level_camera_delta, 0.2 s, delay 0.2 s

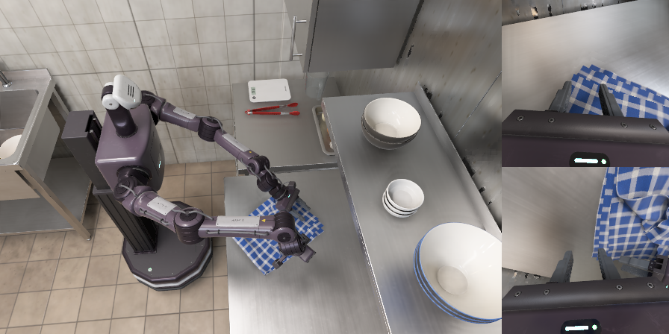R 174 1206 505, 31 90 30, -70 0 71, 40. L 200 1273 687, 73 56 -38, -46 0 -89, 44. Camera 2172, -1 81 59, 100 2 0

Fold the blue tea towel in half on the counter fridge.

R500501499500500500500 L499501498500500500500
